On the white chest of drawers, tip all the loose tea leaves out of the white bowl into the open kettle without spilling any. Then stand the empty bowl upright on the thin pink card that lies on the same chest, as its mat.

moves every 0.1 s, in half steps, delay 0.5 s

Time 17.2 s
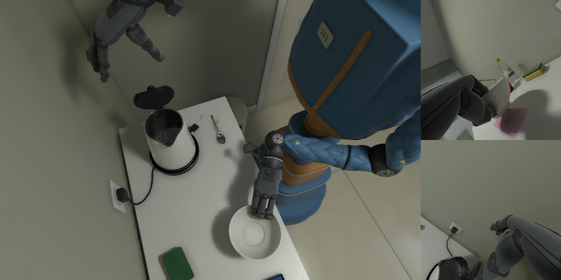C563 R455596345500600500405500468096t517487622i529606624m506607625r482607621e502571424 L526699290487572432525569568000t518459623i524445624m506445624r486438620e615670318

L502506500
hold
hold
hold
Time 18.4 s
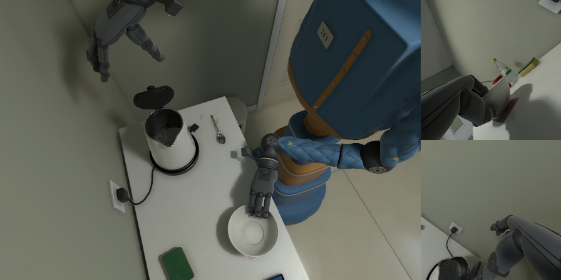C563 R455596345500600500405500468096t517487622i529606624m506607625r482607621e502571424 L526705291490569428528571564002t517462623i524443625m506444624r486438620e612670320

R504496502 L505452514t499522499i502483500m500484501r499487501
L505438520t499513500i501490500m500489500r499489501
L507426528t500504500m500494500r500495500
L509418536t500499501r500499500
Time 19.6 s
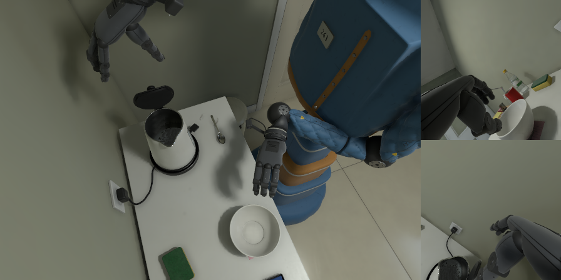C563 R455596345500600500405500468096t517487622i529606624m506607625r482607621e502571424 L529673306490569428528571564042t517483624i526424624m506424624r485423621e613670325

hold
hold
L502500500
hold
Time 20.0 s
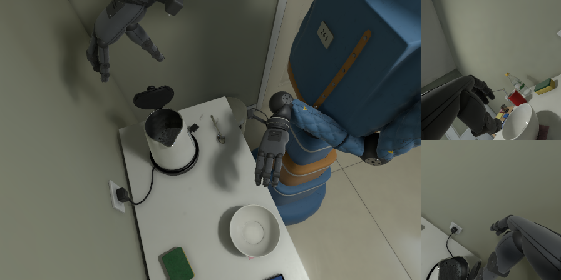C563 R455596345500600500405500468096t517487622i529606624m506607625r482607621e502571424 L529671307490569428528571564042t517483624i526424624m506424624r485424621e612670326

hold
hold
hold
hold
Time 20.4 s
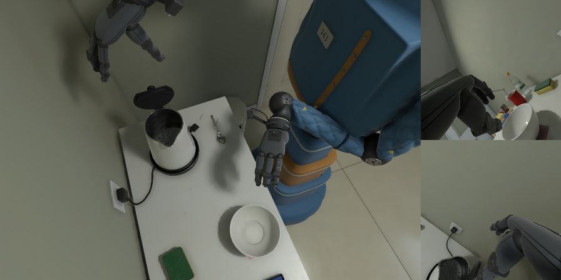C563 R455596345500600500405500468096t517487622i529606624m506607625r482607621e502571424 L529671307490569428528571564042t517483624i526424624m506424624r485424621e612670326

hold
hold
hold
hold
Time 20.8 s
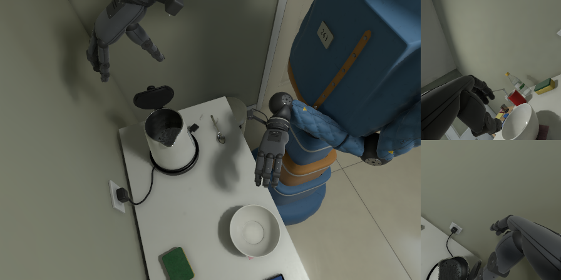C563 R455596345500600500405500468096t517487622i529606624m506607625r482607621e502571424 L529671307490569428528571564042t517483624i526424624m506424624r485424621e612670326

hold
hold
hold
hold
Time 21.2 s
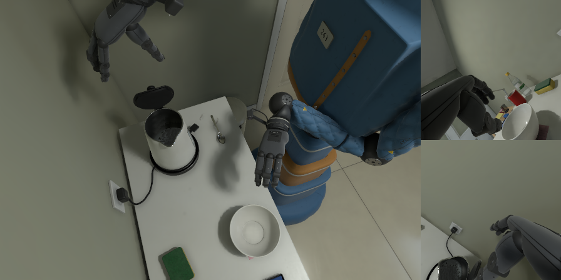C563 R455596345500600500405500468096t517487622i529606624m506607625r482607621e502571424 L529671307490569428528571564042t517483624i526424624m506424624r485424621e612670326

hold
hold
hold
hold
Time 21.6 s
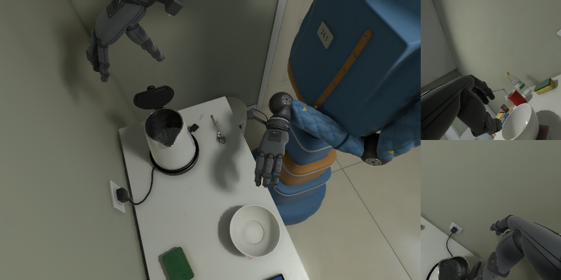C563 R455596345500600500405500468096t517487622i529606624m506607625r482607621e502571424 L529671307490569428528571564042t517483624i526424624m506424624r485424621e612670326

hold
hold
hold
hold
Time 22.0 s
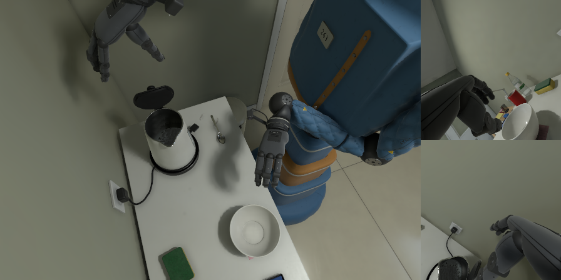C563 R455596345500600500405500468096t517487622i529606624m506607625r482607621e502571424 L529671307490569428528571564042t517483624i526424624m506424624r485424621e612670326

done
